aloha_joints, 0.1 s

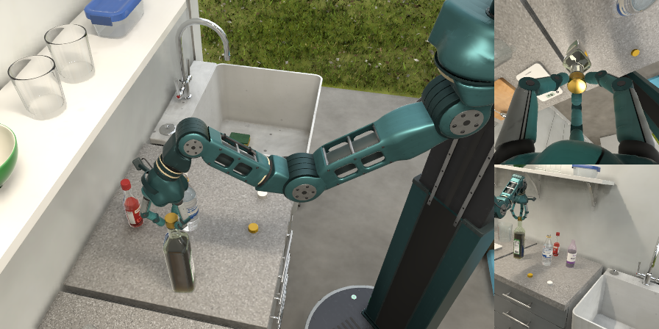R joints 29 51 76 9 -88 169, 602 -270 291, 1 0 -100, -97 25 -1, 30, tips 0 -23 152, 21 12 152, -20 11 152. Torso joints 813. Camera 798 384 1120, -37 -60 -71, -85 53 -1
[0.507, 0.893, 1.330, 0.162, -1.534, 2.941, 0.20, 0.000, -0.023, 0.152, 0.021, 0.012, 0.152, -0.020, 0.011, 0.152, 0.813]

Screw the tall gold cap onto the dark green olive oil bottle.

[0.511, 0.898, 1.325, 0.181, -1.539, 2.918, 0.22, 0.000, -0.025, 0.152, 0.023, 0.013, 0.152, -0.021, 0.012, 0.151, 0.813]
